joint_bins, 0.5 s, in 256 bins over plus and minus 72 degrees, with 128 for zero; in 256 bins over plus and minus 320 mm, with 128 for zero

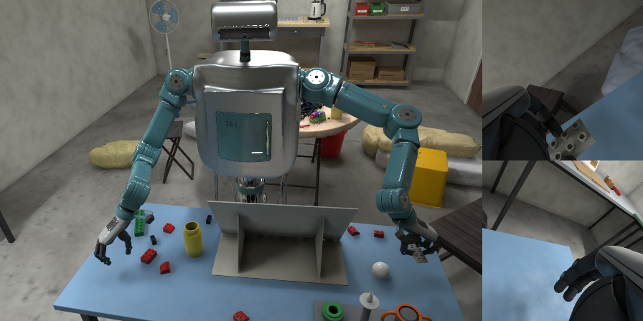R joints 26 27 -23 92 -1 -85 65, 527 -347 63, 0 0 -100, 70 -71 0, 48, tips 15 15 125, 23 78 125, 6 78 125. L joints 57 69 -77 86 45 -86 127, 411 565 82, 1 0 -100, 17 -99 0, 16, tips 18 -25 107, 17 -67 108, 6 -44 63. Torso joints 338. Base. Camera 1199 193 859, -84 -16 -52, -17 98 -3

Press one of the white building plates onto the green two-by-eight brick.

128 128 128 128 128 128 128 128 128 128 128 128 128 128 128 128 128 143 153 143 164 134 116 93 3 128 128 128 128 129 127 128 128 128 128 128 128 128
